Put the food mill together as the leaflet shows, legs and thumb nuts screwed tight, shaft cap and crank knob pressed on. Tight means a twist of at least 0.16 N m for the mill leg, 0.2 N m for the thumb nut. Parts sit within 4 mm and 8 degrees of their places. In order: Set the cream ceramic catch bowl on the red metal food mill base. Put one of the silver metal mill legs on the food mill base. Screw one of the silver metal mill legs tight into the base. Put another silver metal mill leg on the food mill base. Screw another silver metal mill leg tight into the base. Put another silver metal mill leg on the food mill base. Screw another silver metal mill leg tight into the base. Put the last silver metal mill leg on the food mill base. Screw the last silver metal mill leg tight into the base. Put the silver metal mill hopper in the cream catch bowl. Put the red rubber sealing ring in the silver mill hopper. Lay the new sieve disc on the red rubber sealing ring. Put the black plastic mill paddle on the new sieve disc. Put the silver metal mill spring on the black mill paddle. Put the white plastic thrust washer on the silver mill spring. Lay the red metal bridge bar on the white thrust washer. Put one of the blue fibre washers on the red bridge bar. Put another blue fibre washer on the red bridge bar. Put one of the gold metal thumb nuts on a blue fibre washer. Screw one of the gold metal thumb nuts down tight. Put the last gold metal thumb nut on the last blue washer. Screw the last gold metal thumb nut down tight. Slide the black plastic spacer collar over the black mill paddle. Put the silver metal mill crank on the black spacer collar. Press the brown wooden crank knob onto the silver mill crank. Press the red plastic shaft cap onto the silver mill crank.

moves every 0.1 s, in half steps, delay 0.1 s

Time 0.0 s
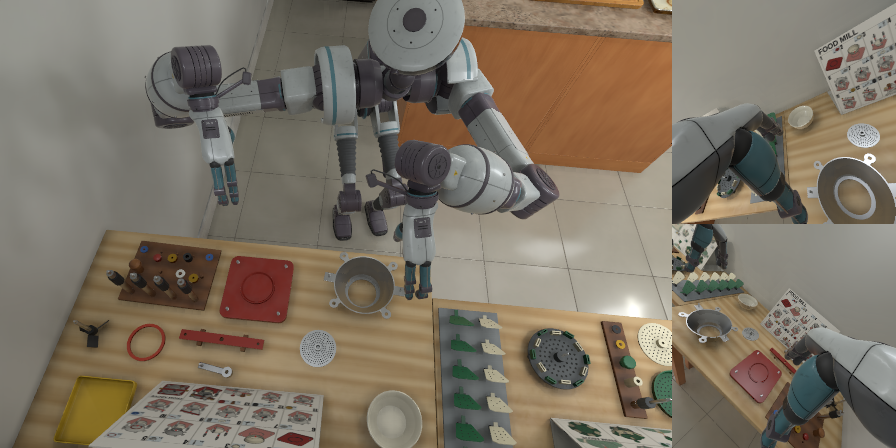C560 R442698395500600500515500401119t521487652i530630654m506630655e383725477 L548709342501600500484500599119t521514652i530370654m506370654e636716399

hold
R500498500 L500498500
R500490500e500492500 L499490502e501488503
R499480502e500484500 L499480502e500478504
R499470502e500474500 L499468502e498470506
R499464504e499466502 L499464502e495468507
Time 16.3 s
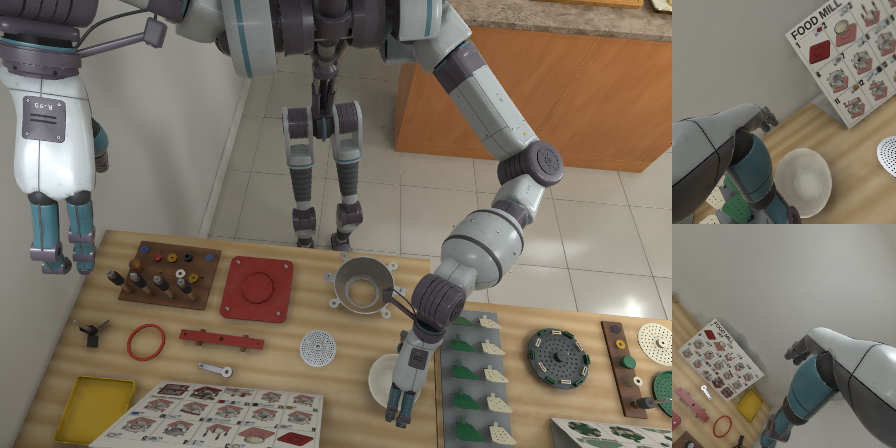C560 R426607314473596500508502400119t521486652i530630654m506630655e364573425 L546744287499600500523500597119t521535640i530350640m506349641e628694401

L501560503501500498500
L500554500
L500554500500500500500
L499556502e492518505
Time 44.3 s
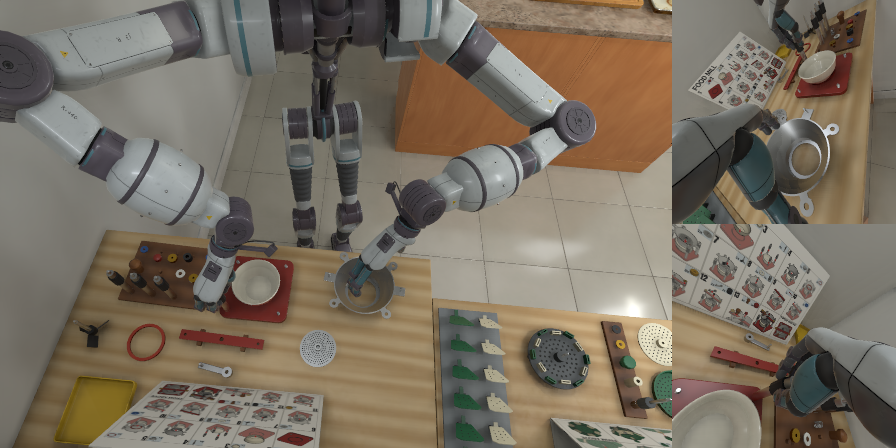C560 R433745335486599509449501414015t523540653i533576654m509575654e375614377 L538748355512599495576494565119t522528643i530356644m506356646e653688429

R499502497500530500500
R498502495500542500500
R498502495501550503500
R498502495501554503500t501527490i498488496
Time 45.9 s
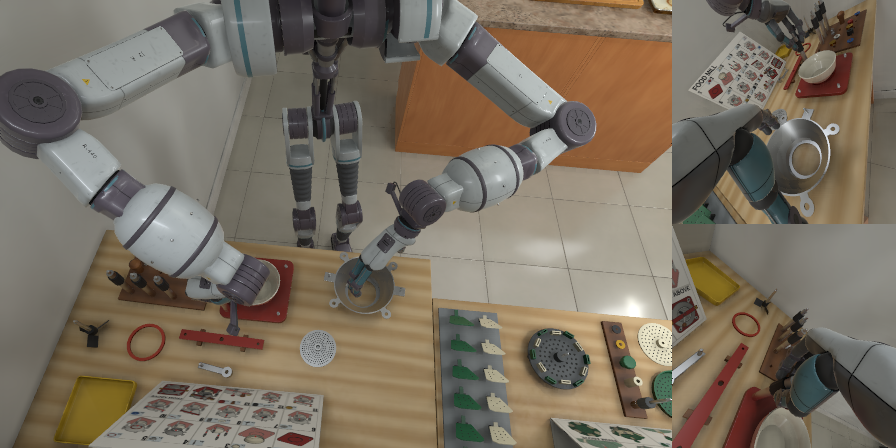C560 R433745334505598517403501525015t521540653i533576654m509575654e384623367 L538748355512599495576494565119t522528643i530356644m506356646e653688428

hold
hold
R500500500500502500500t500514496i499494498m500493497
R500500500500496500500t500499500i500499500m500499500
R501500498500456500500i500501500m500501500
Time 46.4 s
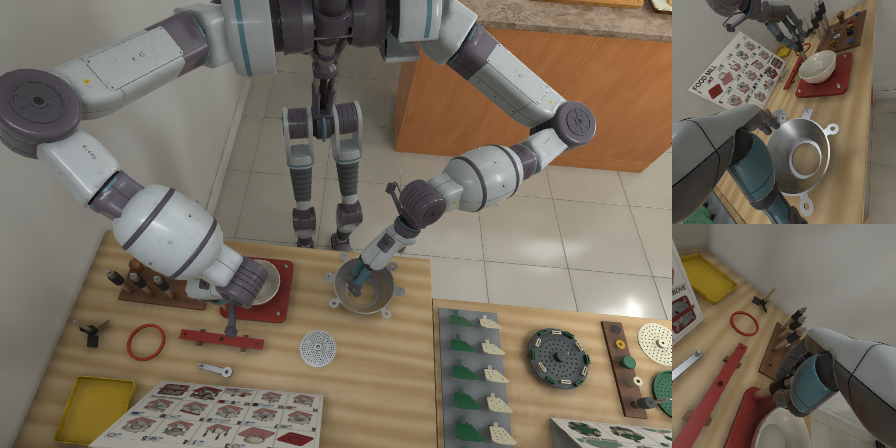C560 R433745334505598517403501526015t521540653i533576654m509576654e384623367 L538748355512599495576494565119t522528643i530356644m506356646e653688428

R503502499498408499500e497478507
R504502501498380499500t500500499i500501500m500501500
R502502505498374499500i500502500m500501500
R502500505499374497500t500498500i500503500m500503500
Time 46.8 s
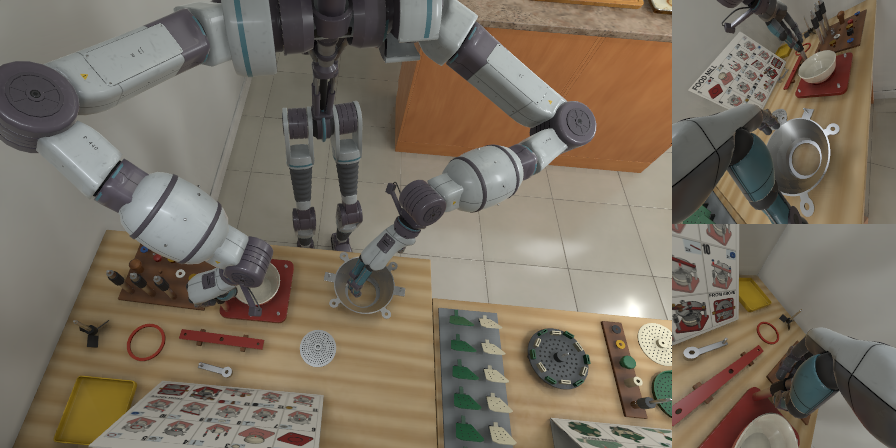C560 R433746334494598517406501465020t522537653i533577654m509577655e383618370 L538748355512599495576494565119t522528643i530356644m506356646e653688429

R502498505497382497500t499499501i500500501m501500500
R500498506497420497500t499499501i500497501
R499500504497462497500i500496500
Rt500506499i500497499m500497499
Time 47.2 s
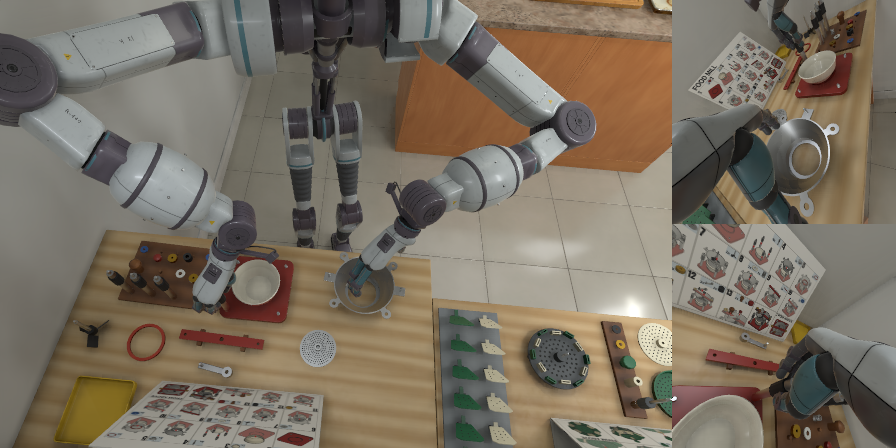C560 R433745335485598509450500414022t521535653i533577655m509578655e374614378 L538748355512599495576494565119t522528643i530356644m506356646e653688429

Rt502518495i499492497m499492496
Rt503527492i498488496m499488495
Rt503520494i499491497m499492497
Rt503522493i498490497m499491497
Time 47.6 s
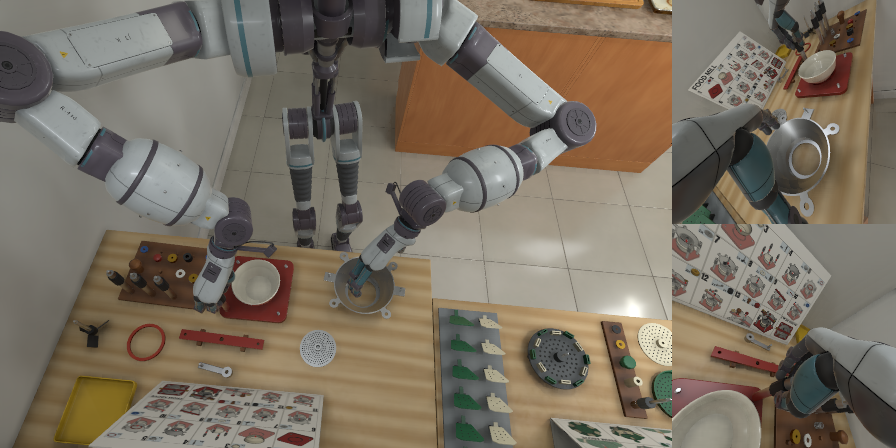C560 R433746335486599509451501413016t521539653i533575654m509575653e374614378 L538748355512599495576494565119t522528643i530356644m506356646e653688428

R501500498500502500500
R501500498500508500500t503519494i498491497m500493497
R501500498501516503500t503521493i499489496m500492496
R501500498501524503500t504524492i498488496m500490496
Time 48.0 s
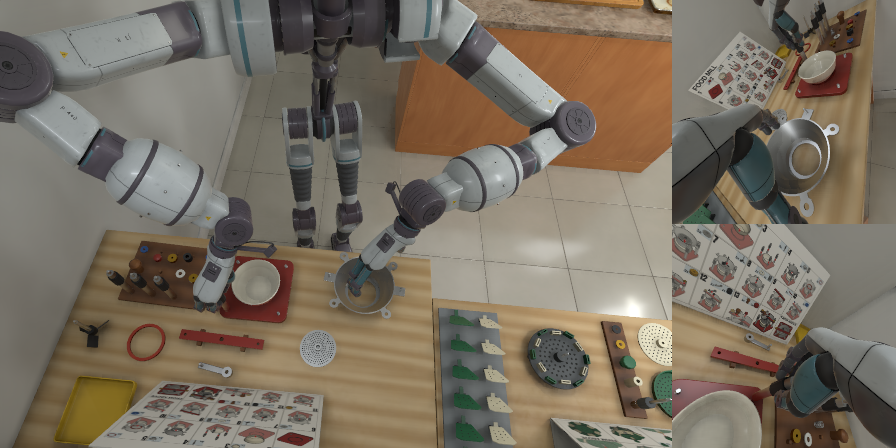C560 R433746335486599509448500414015t521539653i533576654m509574654e375615377 L538748355512599495576494565119t522528643i530356644m506356646e653688428

R501500498500536500500t504527490i498487495m499489495
R501498496500546500500
R500498496502554501500
R500498496501556503500
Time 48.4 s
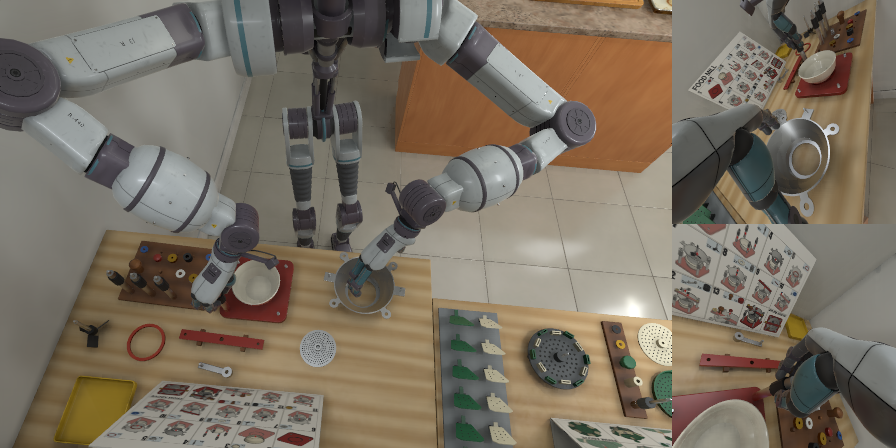C560 R433746335489599512428501431015t521539653i534575654m508574654e379616373 L538748355512599495576494565119t522528643i530356644m506356646e653688428

R500498496501556503500
R500498496501556503500
R500498496502556501500
R499498497500556500500e509518488
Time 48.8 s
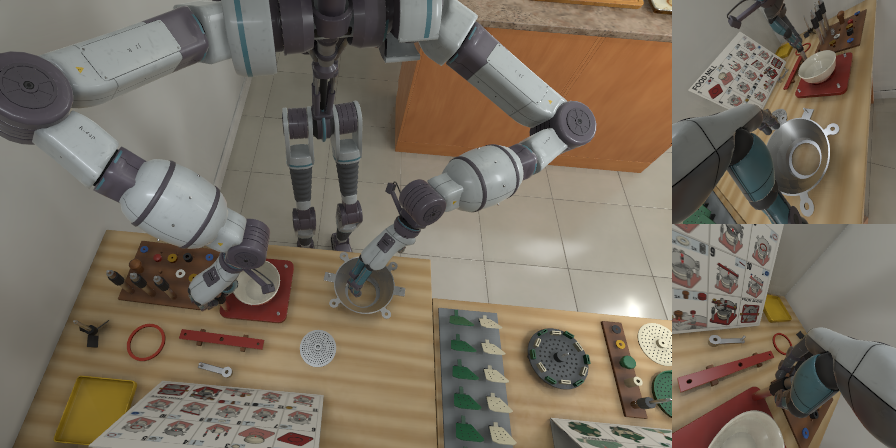C560 R433746335494598516407500463014t521540653i534575654m508574654e384619369 L538748355512599495576494565119t522528643i530356644m506356646e653688428

R497498497500556500500
R497498497502556501500
R497498497502556501500
R499498497502556501500
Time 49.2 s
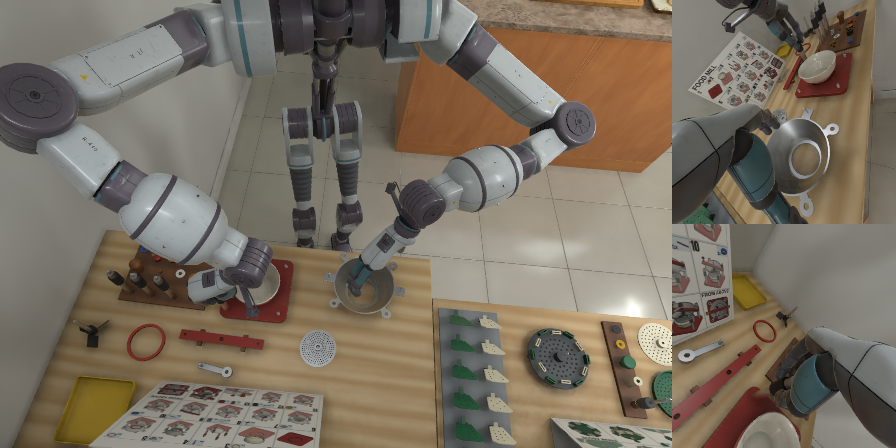C560 R433746334501598517400501501014t520540653i534575654m508574654e384622368 L538748355512599495576494565119t522528643i530356644m506356646e653688428

R499498497502544501500e499516497
R499498497502524501500
hold
hold
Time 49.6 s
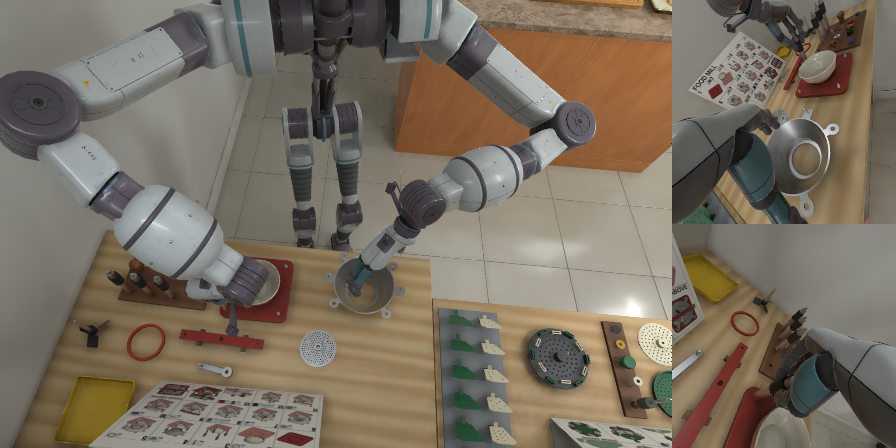C560 R433746334505598517403500525014t520540652i534575654m508574654e384624367 L538748355512599495576494565119t522528643i530356644m506356646e653688428

R500500500
hold
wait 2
R501498498500502500500t504522493i498488496m500491496
R499498497500496500500t501509498i499495499m500496499
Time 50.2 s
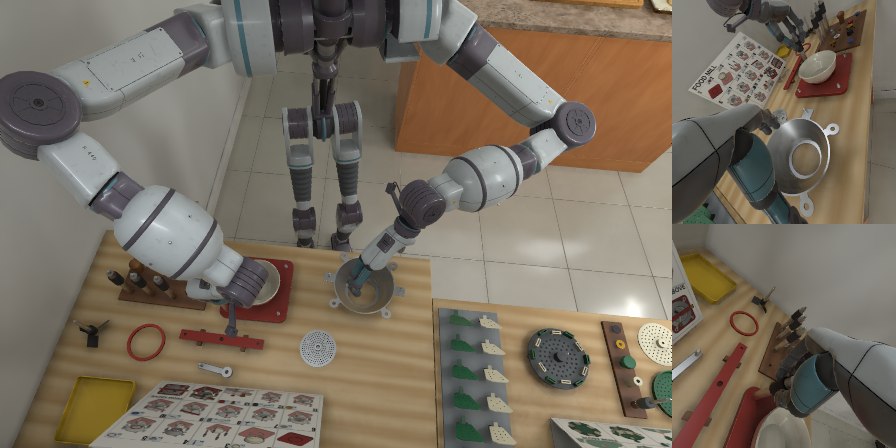C560 R433746334505598517403500525014t521540652i534575654m508574654e384624367 L538748355512599495576494565119t522528643i530356644m506356646e653688428

R501498498500456500500t500499500i500501500m499500500
R503500499499408497500m500501500
R504500500499380497500i500501500e486468518
R504500501498374499500t500500499i500501500m501501500
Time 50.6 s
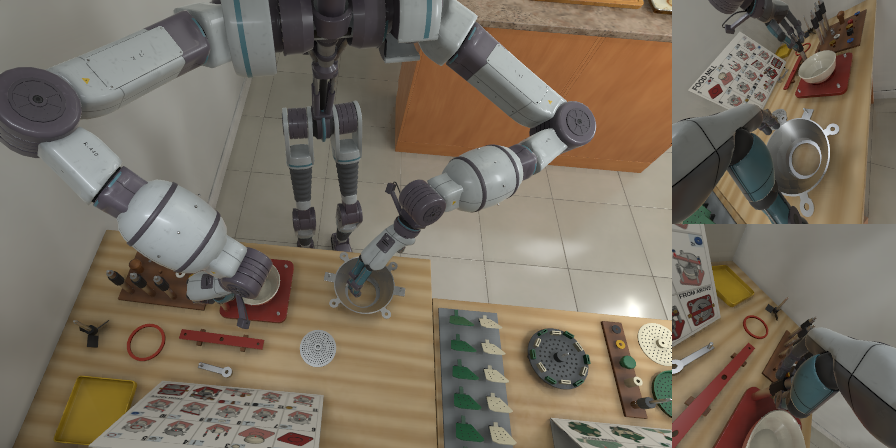C560 R433746334498598518401501486018t521537653i534577654m508576654e384620369 L538748355512599495576494565119t522528643i530356644m506356646e653688428

R503498503496374499500t500499500i500503500m500502500
R502500505497382497500i500499500m501501500
R502500507497420497500i500501500
R500500504499462497500t501511498i499495499m501495498
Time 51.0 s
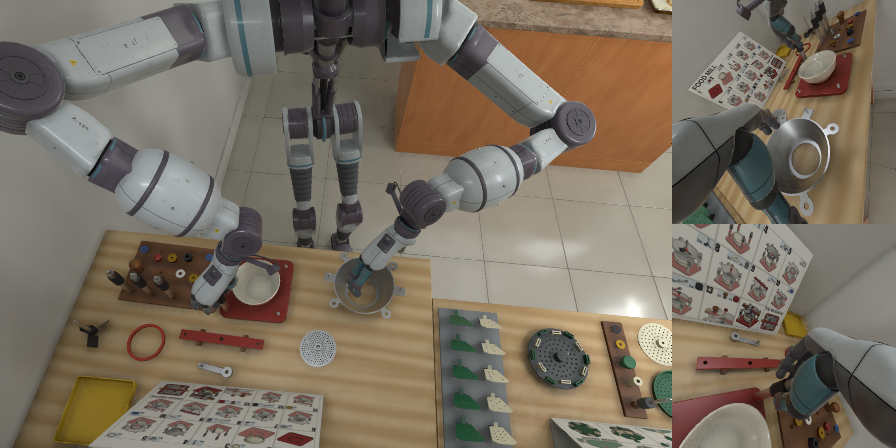C560 R433746334485598511444501417021t521535653i534578654m508578654e375615377 L538748355512599495576494565119t522528643i530356644m506356646e653688428

R500500500t503521494i498491497m500490496
Rt503527491i498487496m499486495
Rm499488495
Rt503526491i498488496m499488495
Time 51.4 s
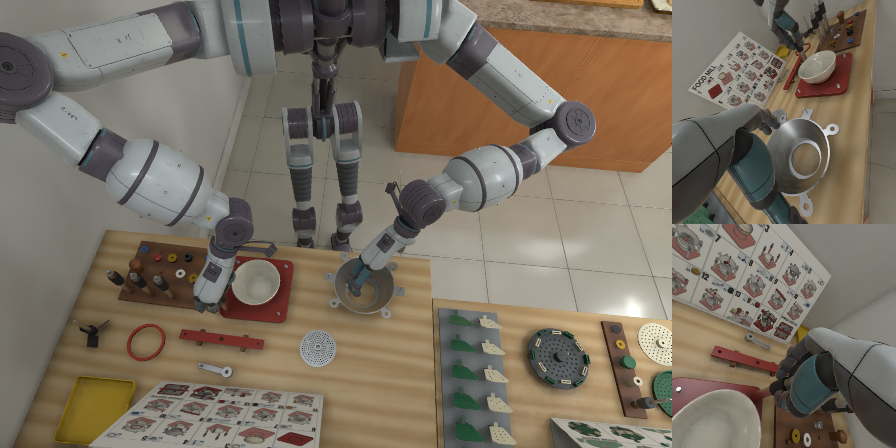C560 R433746335485598509451501413015t521539652i533575654m509575654e374615378 L538748355512599495576494565119t522528643i530356644m506356646e653688428

hold
R501500498500504500500
R501500498500508500500
R499500497500516500500
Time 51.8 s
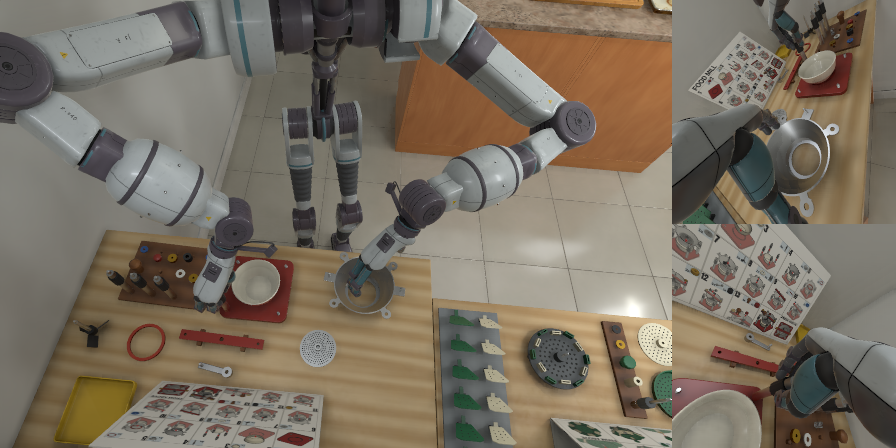C560 R433746335485598509450501414015t521539652i533575654m509575654e374615378 L538748355512599495576494565119t522528643i530356644m506356646e653688428

R499500497500524500500
R499500497500536500500
R499500497499546502500
R500500496501554503500
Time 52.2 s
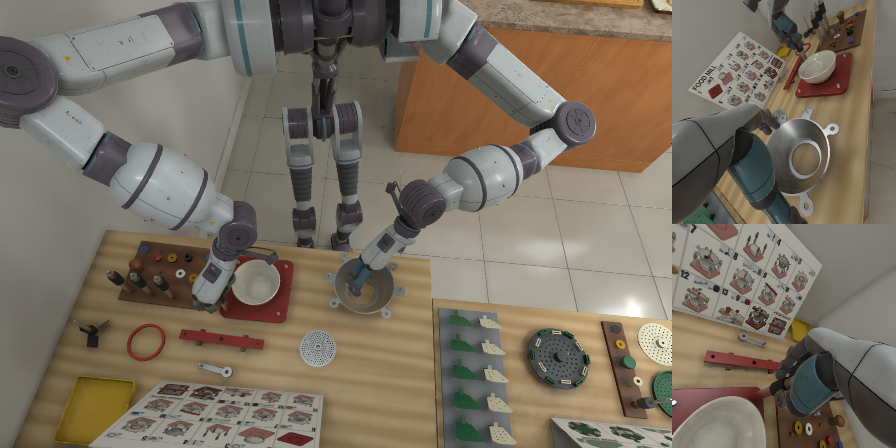C560 R433746335488599511434501425015t521539652i533575654m509575654e378616374 L538748355512599495576494565119t522528643i530356644m506356646e653688428

R500500496501556503500
R499500497502556501500
R497500497502556501500
R497500497502556501500
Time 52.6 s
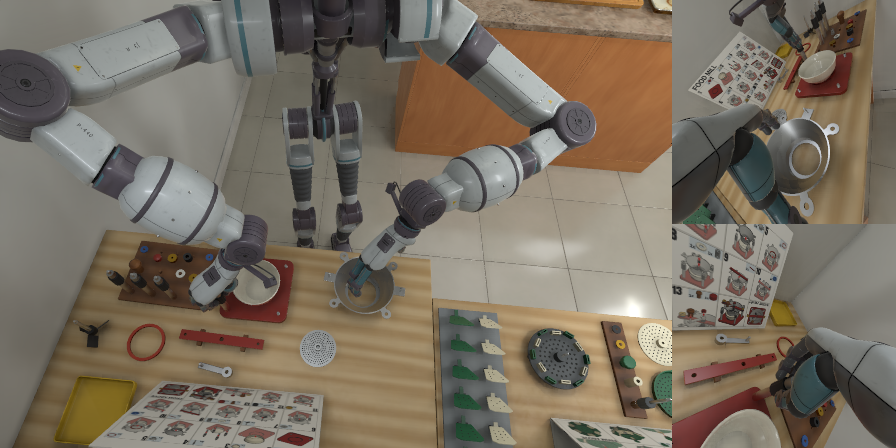C560 R433746334493599515411501454015t520539652i533575654m509575654e382619370 L538748355512599495576494565119t522528643i530356644m506356646e653688428

R499500497501556503500e512518485
R499500497501556503500
R499500497502556501500
R498498499502556501500
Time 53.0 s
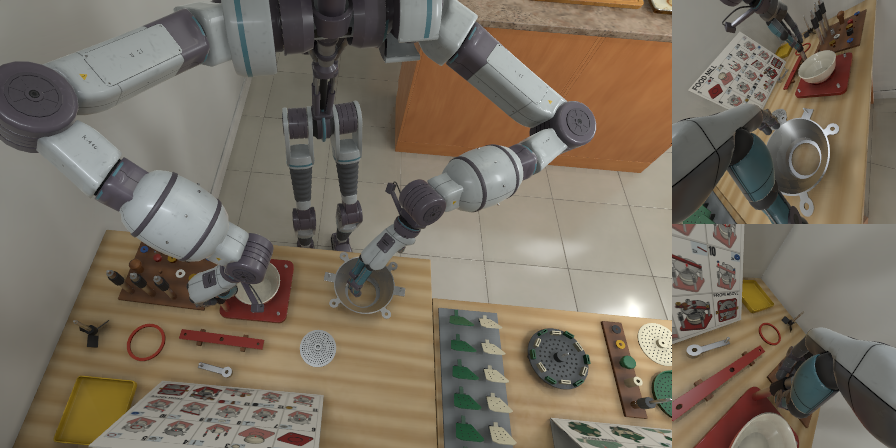C560 R433746334499598517400501491015t520539652i533575654m509575654e384622368 L538748355512599495576494565119t522528643i530356644m506356646e653688428

R498498499502556501500
R498498499501544503500
R501498498500524500500
R501498498500508500500
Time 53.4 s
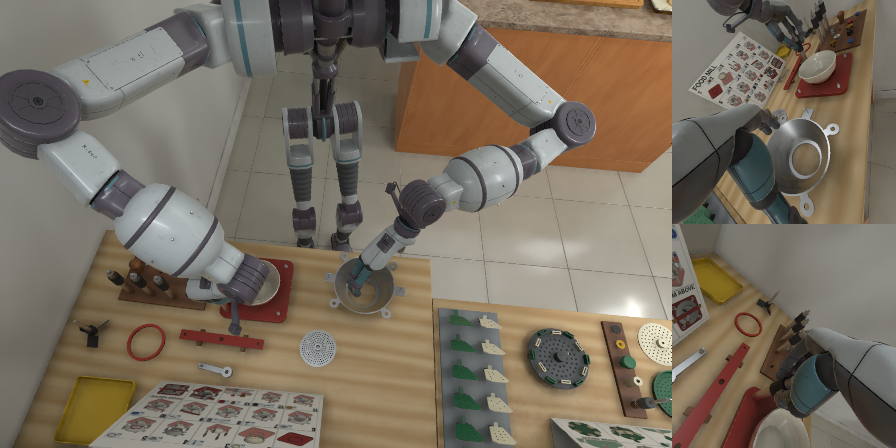C560 R433746334504598517403500524015t520539652i533575654m509575654e384624367 L538748355512599495576494565119t522528643i530356644m506356646e653688428

hold
hold
R500498500500502500500t503520493i499491497m500491496e495506502
R500498500500496500500t501507498i500497499m500497499
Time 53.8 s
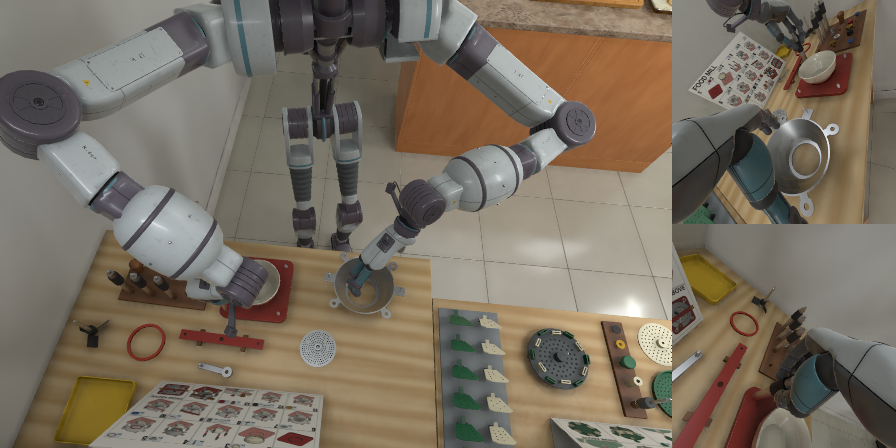C560 R433746334505598517403500526015t520539652i533575654m509575654e384624367 L538748355512599495576494565119t522528643i530356644m506356646e653688428

R501500498500456500500t500499500i500501500m499500500
R503500499501408498500m500501500
R504500500499380497500e486468518
R505500504498374499500t500500499i500501500m501501500
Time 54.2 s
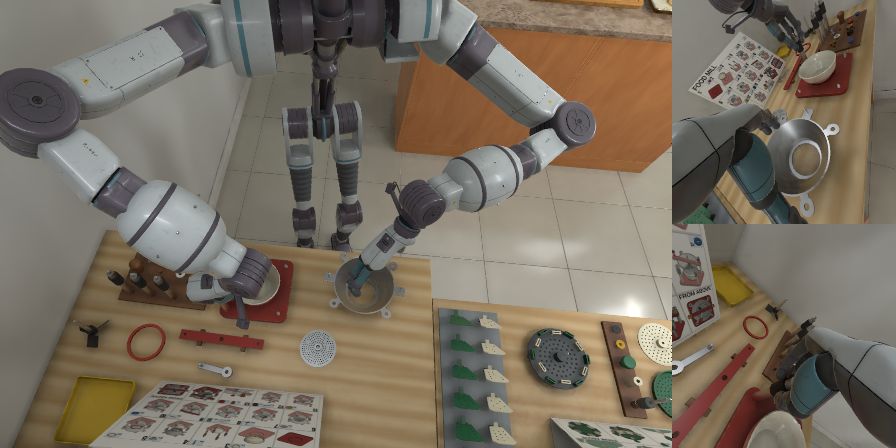C560 R433746334498598518401501486019t520537653i534576654m508577654e383620369 L538748355512599495576494565119t522528643i530356644m506356646e653688428

R502500505496374499500t500498500i500503500m500502500
R502500507497382497500t501499501i500501501m501500500
R500500506499420497500t501499501i500498501
R500500504499462497500
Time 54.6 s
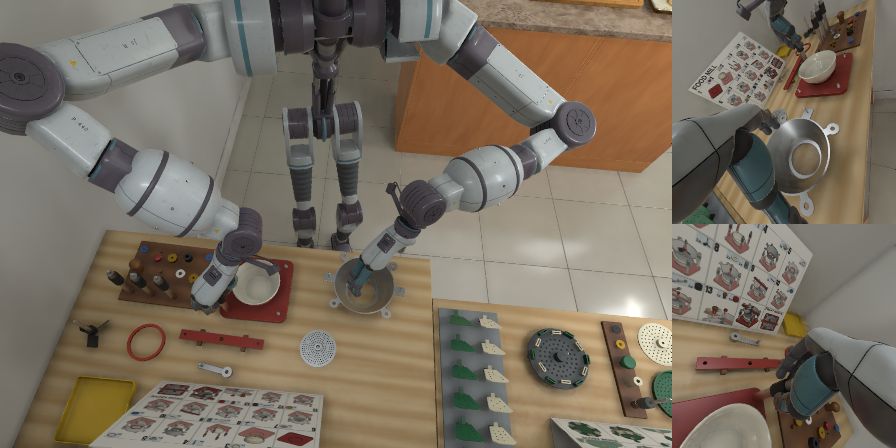C560 R433746334485598511443501418023t521535653i534578654m509578654e375615377 L538748355512599495576494565119t522528643i530356644m506356646e653688428

Rt500506499i500498499m499498499
Rt501516496i499494498m499493498
Rt502525492i498490496m499489495
Rt503520494i499492497m499491496
